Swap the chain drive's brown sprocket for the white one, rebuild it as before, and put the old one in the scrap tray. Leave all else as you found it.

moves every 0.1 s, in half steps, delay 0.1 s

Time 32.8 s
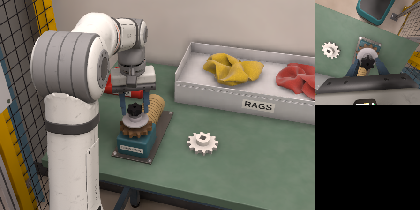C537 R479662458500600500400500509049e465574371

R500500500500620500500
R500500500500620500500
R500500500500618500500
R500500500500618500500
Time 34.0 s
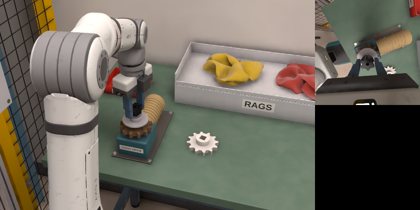C537 R479661458500600500555500583041e465574371

R500496500500416500500
R500494500500388500500
R500494500500382500500
R500494500502382499500
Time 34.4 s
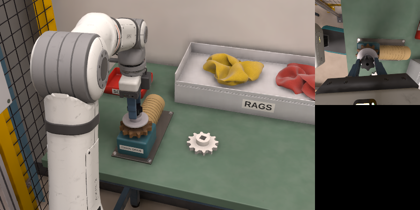C537 R479661458500600500506500600041e465574371

R500494500502382499500
R500494500502380499500
R500494500502380499500
R500494500502382499500
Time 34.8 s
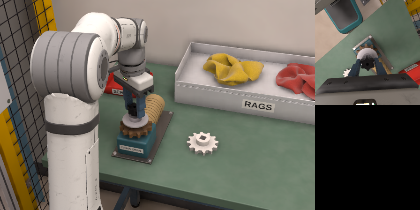C537 R479661458500600500426500567041e465574371

R500494500502382499500
R500494500502382499500
R500494500503382501500
R500494500501380502500
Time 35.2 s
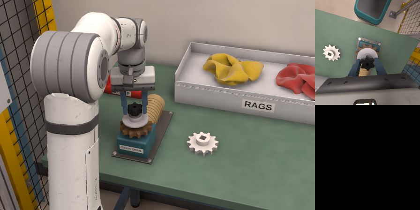C537 R479661458500600499404500473041e465574371

R500494500500380500500
R500494500502382499500
R500494500501382502500
R500494500500382500500
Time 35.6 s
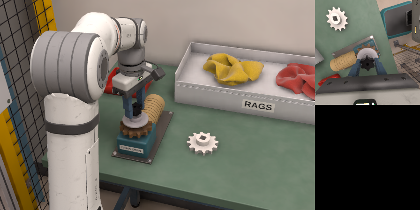C537 R479661458500600500451500413041e465574371

R500494500502382499500
R500494500503380501500
R500494500500380500500
R500494500502382499500
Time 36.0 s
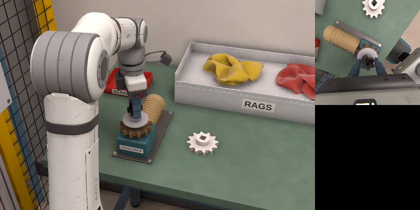C537 R479661458500600500538500408041e465574371

R500494500503384501500
R499496498500416500500
R499502498500464500500
R500502500
